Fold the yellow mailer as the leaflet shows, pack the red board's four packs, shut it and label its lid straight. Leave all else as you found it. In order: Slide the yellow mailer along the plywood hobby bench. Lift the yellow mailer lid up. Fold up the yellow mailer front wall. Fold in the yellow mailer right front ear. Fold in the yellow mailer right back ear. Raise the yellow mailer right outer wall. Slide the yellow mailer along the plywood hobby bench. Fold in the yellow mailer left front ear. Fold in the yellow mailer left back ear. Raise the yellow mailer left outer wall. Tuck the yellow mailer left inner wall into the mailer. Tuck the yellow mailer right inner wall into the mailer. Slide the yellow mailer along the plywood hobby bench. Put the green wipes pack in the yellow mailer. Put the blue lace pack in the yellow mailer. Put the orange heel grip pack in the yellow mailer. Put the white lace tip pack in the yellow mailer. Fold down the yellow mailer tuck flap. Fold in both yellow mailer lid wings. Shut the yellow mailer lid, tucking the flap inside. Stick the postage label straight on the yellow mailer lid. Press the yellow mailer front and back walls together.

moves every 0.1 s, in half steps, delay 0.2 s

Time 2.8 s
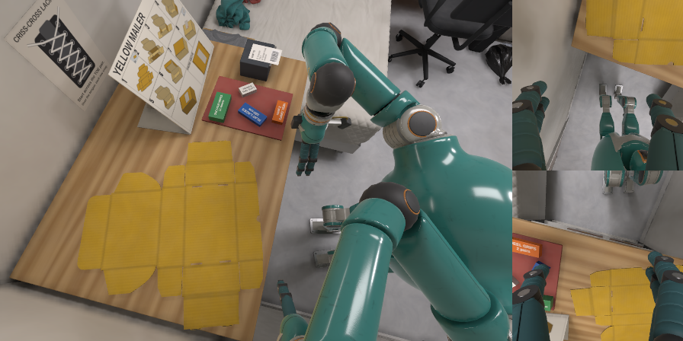C570 R536638318500600500505500400126t500425646i512574647m488574647e551614383 L520631216500600500495500600126t500575645i512426647m488426647e564601269

hold
R500496500 L500496500e494506499
R500484500e503484501 L500484500e486514497
R500470500e504470500 L502470499e487504494
R502458499501500502500e503464498 L502458499501500502500e494482494
R503450501e504458495 L503450501e501462494
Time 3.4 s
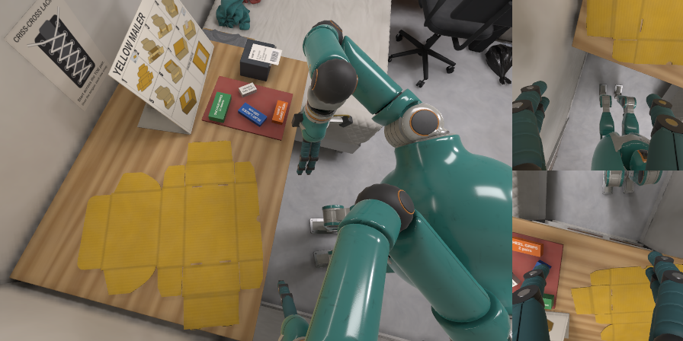C570 R536635318499600500505500400126t500425646i512574647m488574647e551612383 L521628216500600500495500600126t500575645i512426647m488426647e563602269

R502454499e506458499 L500452500e504458495
R500464500498500501500e506466499 L500462500500500500500e503466498
R500462500e507464500 L500462500e506462499
R501454502e509454499 L501454502e509456499
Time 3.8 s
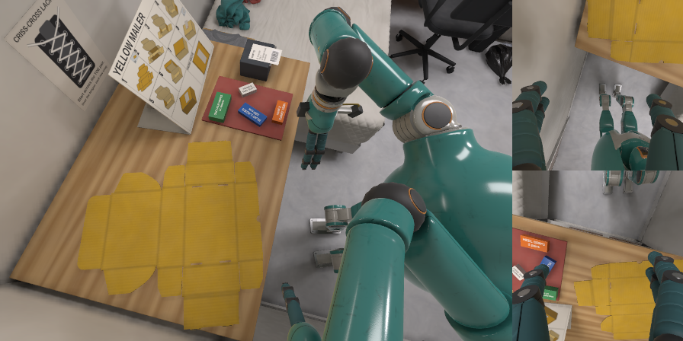C570 R537625318499600500505500400126t500425646i512574647m488574647e552603382 L521618216499600500495500600126t500575645i512426647m488426647e562596267

R503454501e511452498 L503454501e509454499
R502454499501500502500e512452497 L502454499499500503500e510456496
R500454500e512452497 L500454500e511456495
R500462500e512462497 L500462500e508462495
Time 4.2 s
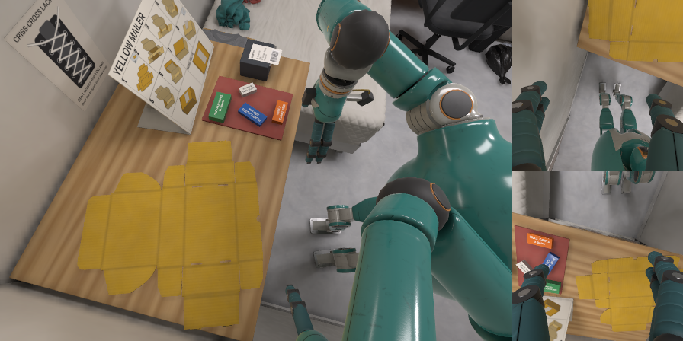C570 R537615318498600499505499400126t500425646i512574647m488574647e554594382 L521608216498600500495500600126t500575645i512426647m488426647e564586267

R500468500e512468497 L500468500e507466493
R500464500e517462497 L500464500e511462491
R500466500e521460496 L500466500e514460489
R497476499499500498500e525462499 L498476501501500497500e516462488
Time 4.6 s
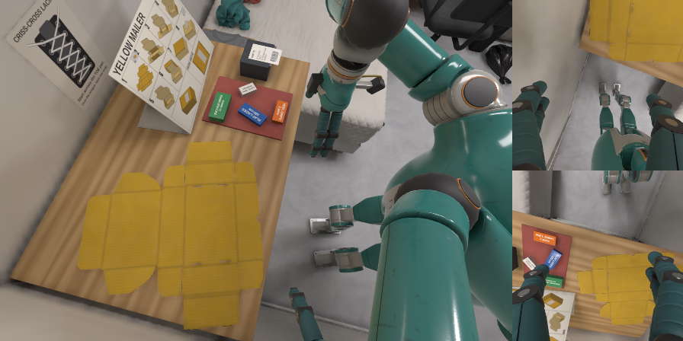C570 R537606318497600500505500400126t500425646i512574647m488574647e556585381 L521599216497600500495500600126t500575645i512426647m488426647e566577265

R496492500500500496500e520476497 L496494500e511476488
R496506500 L493510500501500497500
hold
hold
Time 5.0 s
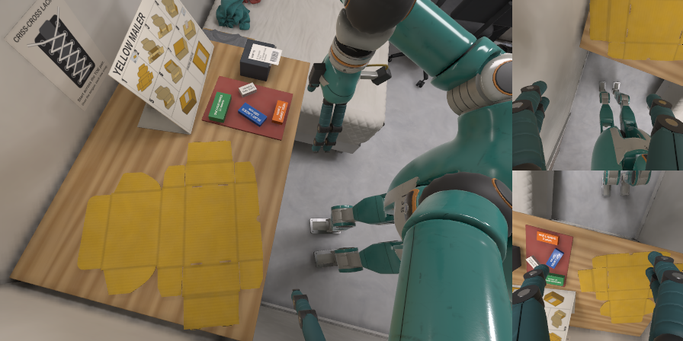C570 R537602318499600500505500400126t500425646i512574647m488574647e561577380 L521595216499600500495500600126t500575645i512426647m488426647e569570263

hold
hold
R500498500 L502498499500500500500
B502495502
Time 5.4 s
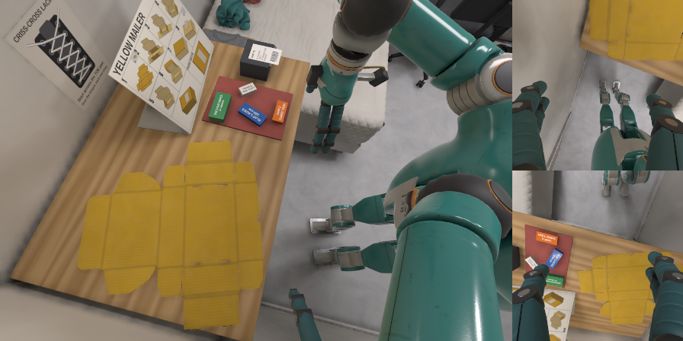C570 R536603318499600500505500400126t500425646i512574647m488574647e561578380 L520596216500600500495500600126t500575645i512426647m488426647e569570263

B504487504
B506479506
B508474508
B510471509
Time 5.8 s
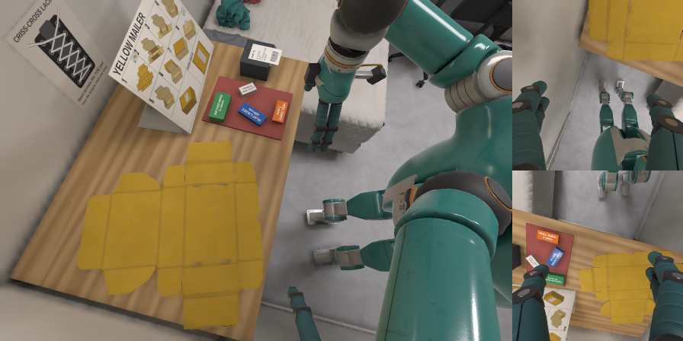C570 R535603320499600500506500400126t500425646i512574647m488574647e559578382 L520597217500600501494499600126t500575645i512426647m488426647e568570265

B510470510
L499498498 B509472509
B507477507
B505484505
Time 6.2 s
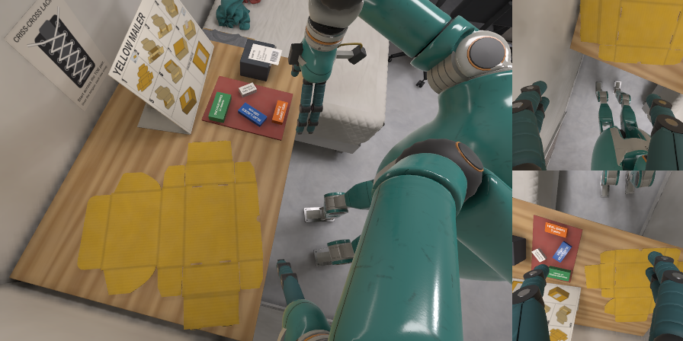C570 R528603330499600500509500400126t500425646i512574647m488574647e552578392 L516596228500600500491500600126t500575645i512426647m488426647e563570275

B503492503
hold
hold
hold
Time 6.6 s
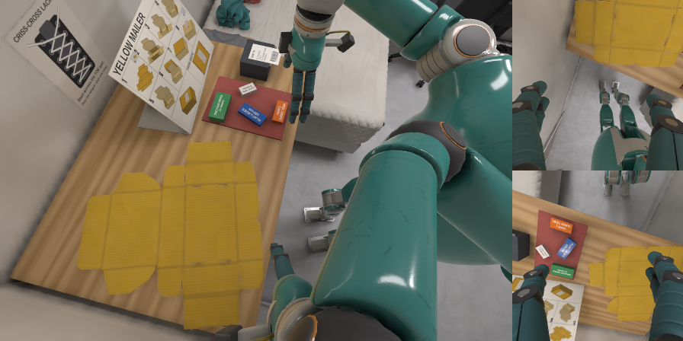C570 R525603335499600499510499401126t500425646i512574647m488574647e547578398 L514596232500600500490500600126t500575645i512426647m488426647e560570281

hold
hold
R500500500
hold
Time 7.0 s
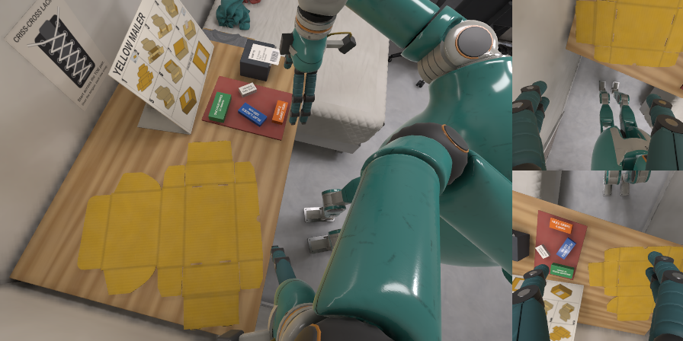C570 R525603334499600500510500401126t500425646i512574647m488574647e547578398 L515596232500600500490500600126t500575645i512426647m488426647e560570281

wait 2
R468516499494514501500t500503500i500497500m500497500e508494509 L477516498495514503500t500496500i500504500m500504500e505496504
R439532496487530501500t500506502i500496501m500496501e514490515 L455534495488530507500t500494502i500505502m500505502e509490506
R427538496483534503500t500503500i500498500m500498500e514490515 L446540496487534510500t500497500i500503500m500503500e509488506
R424536496482534504500t500503499i500496499m500496499e508498509 L446538496487534510500t500496499i500504499m500504499e508488505
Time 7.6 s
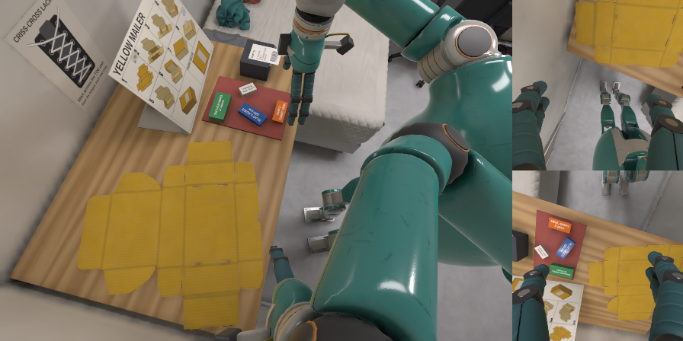C570 R523604334499600498506498400126t500426646i512573647m488573647e548577399 L513598231499600499494501600126t500574646i512427647m488427647e560570281

R423534494482534504500t500502499e498512501 L451540493487534510500i500503499m500503499e504490502
R423534494484536505500t500506499i500493499m500493499 L451540493487534510500t500494499i500506499m500506499e501500502
R426538494484536505500t500509500i500495500m500495500 L451542493487534510500t500495500e496514500
R427540493483534503500t500507500i500494500m500494500 L449544494487534510500t500493500i500508500m500508500
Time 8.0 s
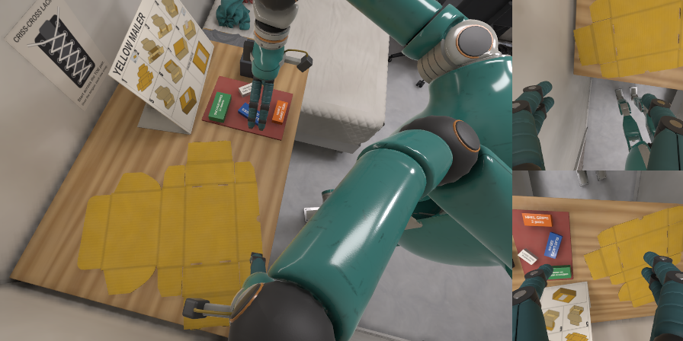C570 R506612333495599486480485403119t500431646i512567647m488567647e549577400 L501607230491599491520511597118t500568646i512433647m488433647e562567282

R430540494483534503500t500508500i500494500m500494500 L448542497487534510500t500492500
R431538496483534506500t500507500i500491500m500491500 L447542495487534510500t500492500i500506500m500506500
R430538494483534506500t500507500i500494500m500494500 L447542495487534510500t500493500i500505500m500505500
R429540492483536503500t500506500i500494500m500494500 L446542493487534510500t500494500i500505500m500505500
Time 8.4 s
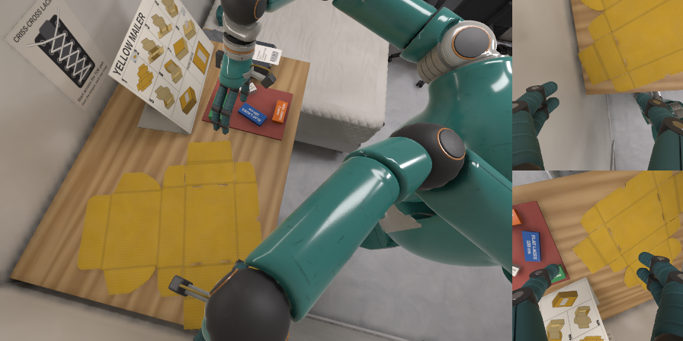C570 R490621331488596476456474414103t500440646i512560646m488560646e546583398 L489616229481597485543522587102t500560645i512441647m488441647e560572281

R429540492483536503500t500506500i500494500m500494500 L448542492489534512500t500494500i500505500m500505500
R429538492484534505500t500506500i500494500m500494500 L450542491489534512500t500494500i500509500m500509500e487518487
R430536494484534505500t500506499i500494500m500494500 L450540491487534510500t500494500i500505500m500505500
R429536495484534505500t500506499i500494500m500494500 L450538491487534510500t500494500i500508500m500508500
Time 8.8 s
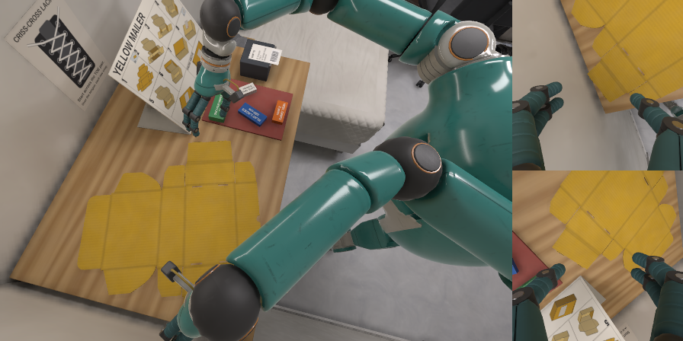C570 R474630330478592469436462433086t500448646i512552646m488552646e543590395 L477625227469594483562533571088t500552645i512447646m488447646e557578279

R425538493483534503500t500506500i500494500m500494500 L450542491487534510500t500494500
R425538490483534503500t500506500i500494500m500494500e481520462 L450542491487534510500t500494500i500509500m500509500
R428538491484534505500t500506500i500495500m500495500 L450542491487534510500t500494500i500505500m500505500
R429536492484536505500t500504500i500495500m500495500 L451542493487534510500t500496500i500505500m500505500
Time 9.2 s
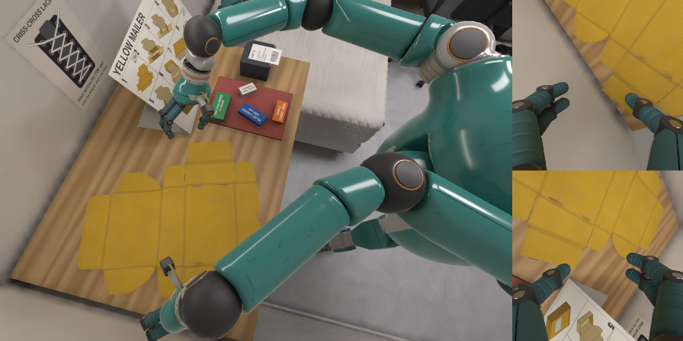C570 R458638328468588465423454456072t500456645i512545646m488545646e540596388 L465634225458589484575544549073t500545645i512455646m488455646e554583274

R432540493483536503500t500504500i500495500m500495500 L451544493487534510500t500496500i500505500m500505500
R435536494486532504500t500505500i500495500m500495500 L453540492489532509500t500495500i500505500m500505500
R460522497492520503500i500495500m500495500 L471524495494520506500t500495500i500505500m500505500
R488506496t500501500i500499500m500499500 L492508498t500495500i500504500m500504500
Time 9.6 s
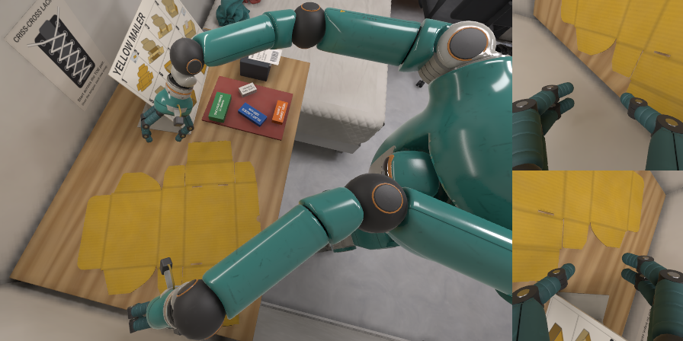C570 R442646327456583464416449484060t500462645i512539646m488539646e536601378 L454644224448585487581553523060t500539645i512461646m488461646e550589268

R500498500499500503500t500508499i500494500m500494500 L501498502t500488498i500510499m500510499
Rt500501500i500497500m500497500 Lt500497500i500502500m500502500
Rt500505500i500496500m500496500 Lt500503500i500499500m500499500
Rt500497501i500500501m500500501
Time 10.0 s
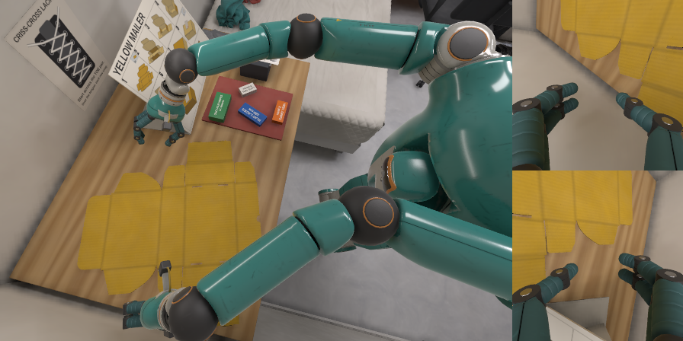C570 R437649326452581465415447493052t500466645i512535646m488535646e534603374 L450646223445583490582556515046t500531645i512468646m488468646e548591264

Ri500501500m500501500
R501498497i500501500m500501500 L499500498
R500498493 L500500493 B500497500
R500500488 L501500487e497492495 B500494500
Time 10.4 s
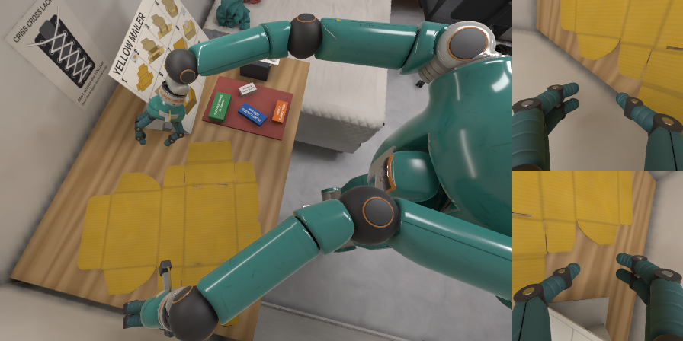C570 R437649326452581465416447493048t500467646i512533647m488533647e534603374 L450647223445583490582556515049t500534645i512467646m488467646e548591264

R500502486 L500500486 B499491501
R503502482 L499498484 B499488501
R502498477 L501498478 B500487501
R501498476500502500500 L501498476 B500486501
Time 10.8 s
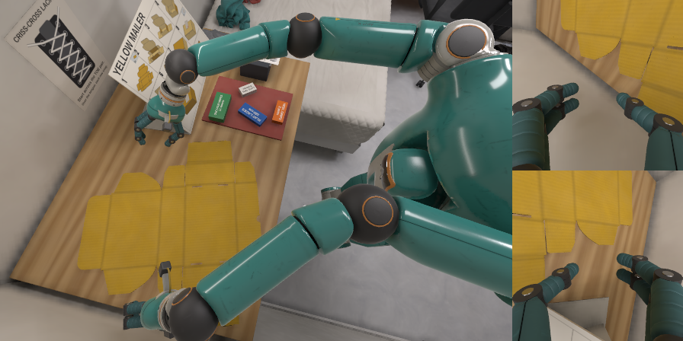C570 R436649326452581465416447493050t500466646i512533647m488533647e534603375 L450647223445583490582556515050t500534645i512467646m488467646e547590265

R500500474 L500502474 B499486501
R501500476 L501502476 B499487501
R504498481 L502498480 B499489501
R503500482 L501500483 B500491501
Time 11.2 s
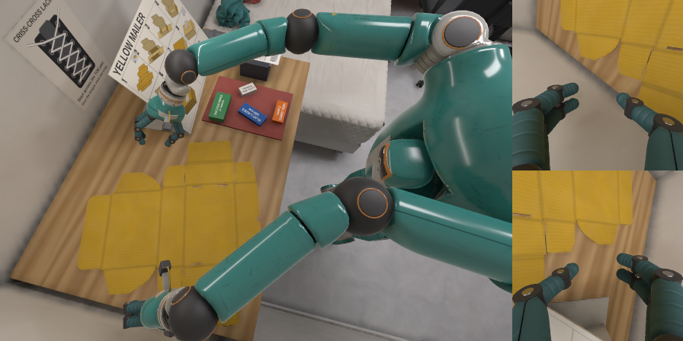C570 R436649326452581466415447494050t500466646i512533647m488533647e532603378 L450647223445583490582555515050t500534645i512467646m488467646e546590268

R500500486 L499502487500502500500 B500494500
B500497500
L501498497
hold
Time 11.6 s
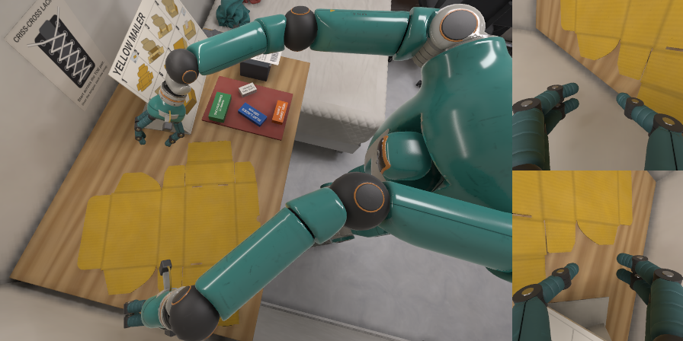C570 R437649326452581465416447493050t500466646i512533647m488533647e531603380 L450647224445583490582556515050t500534645i512467646m488467646e545590270

R500500500
hold
hold
L500500500
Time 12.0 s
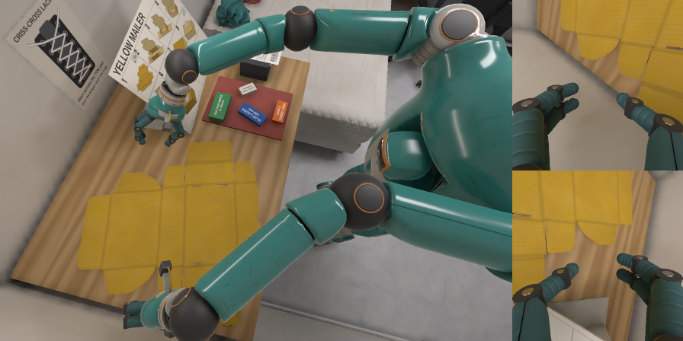C570 R437649326452581465416447493050t500466646i512533647m488533647e531603380 L450647223445583490582556515050t500534645i512467646m488467646e545590270

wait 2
Le500510500
Le501526502
Le503538501
Le503544498
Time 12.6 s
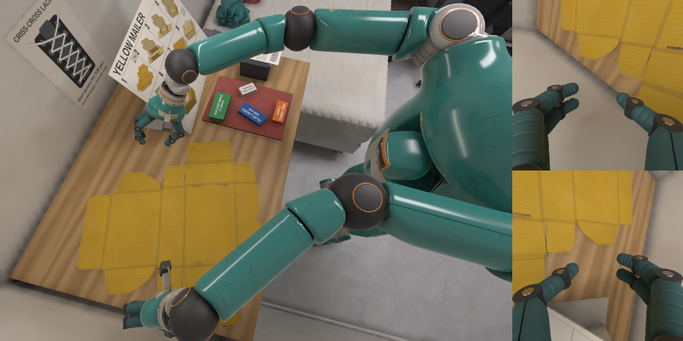C570 R437649326452581465416447493050t500466646i512533647m488533647e531603380 L450646223445583490582556515050t500534645i512467646m488467646e545591270

Le504542495
Le503542493
Le504540491
Le504540488
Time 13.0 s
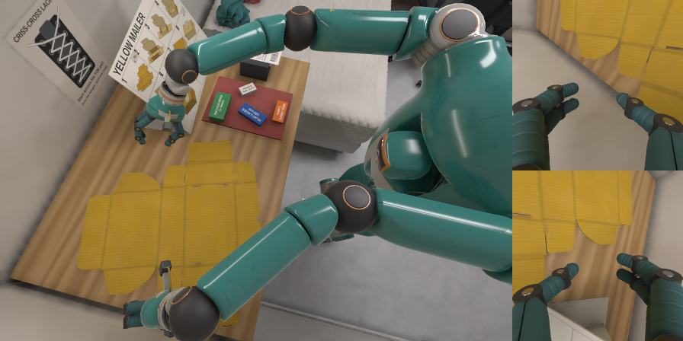C570 R437649326452581465416447493050t500466646i512533647m488533647e531603380 L450647223445583490582555515050t500534645i512467646m488467646e546600269

Le505538485
Le504538481
Le503536479
Le504536476
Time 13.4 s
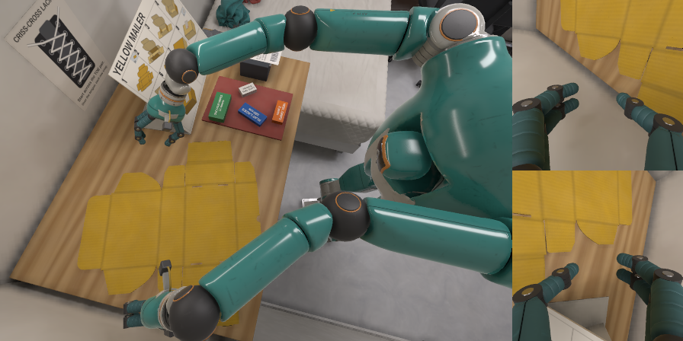C570 R437649326452581465416447493050t500466646i512533647m488533647e531603380 L450647223445583490582555515050t500534645i512467646m488467646e546608267

Le503536475
Le505532473
Le505530471
Le506526468
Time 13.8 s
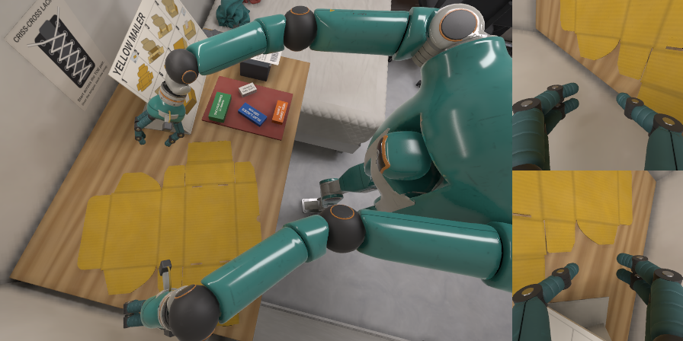C570 R437649326452581465416447493050t500466646i512533647m488533647e531603380 L450647223445583490582555515050t500534645i512467646m488467646e547616262

Le505526466
hold
Le503508489
hold
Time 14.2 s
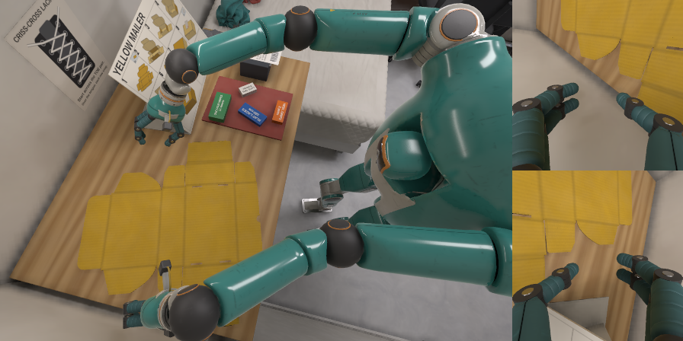C570 R437649326452581465416447493050t500466646i512533647m488533647e531603380 L450647223446583490582555515050t500534645i512467646m488467646e548622255

hold
hold
hold
Re501510497
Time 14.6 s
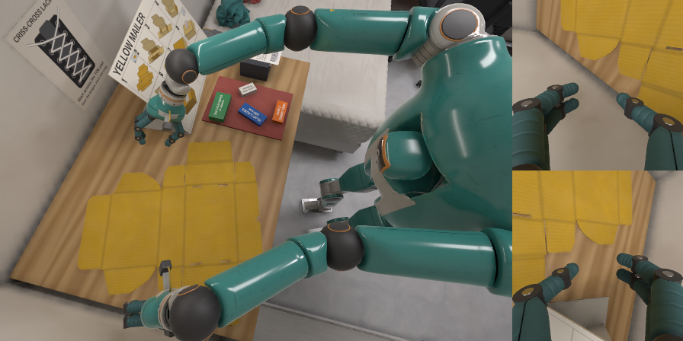C570 R437649326452581465416447493050t500466646i512533647m488533647e531603380 L450647223445583490582556515050t500534645i512467646m488467646e549623254

Re503522493
Re504528491
Re503528489
Re503528486
